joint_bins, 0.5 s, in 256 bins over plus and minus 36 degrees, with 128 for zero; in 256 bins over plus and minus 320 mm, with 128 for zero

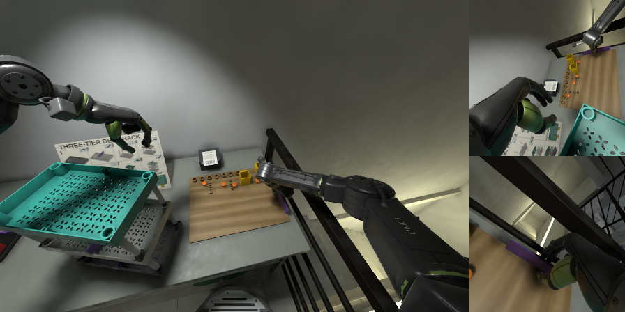R joints 66 23 -96 72 46 -95 136, 531 -219 44, 0 0 -100, 20 -98 0, 23, tips 15 28 124, 24 66 125, 7 66 125, -10 40 66, -21 39 59. L joints 87 70 -60 110 98 -78 2, 451 270 410, 0 0 -100, -77 64 0, 23, tips 15 -28 124, 24 -66 125, 6 -66 125, -10 -40 66, -22 -39 59. Torso joints 475. Base. Head 0 43. Camera 110 -1 689, 73 0 -68, 0 -100 0

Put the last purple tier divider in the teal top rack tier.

128 128 128 128 128 128 128 32 128 131 128 128 125 128 128 126 128 128 128 128 128 128 128 128 128 128 128 128 128 128 63 128 128 128 128 128 128 128 128 128 128 128 128 128 128 128 128 128 128 128 128 128
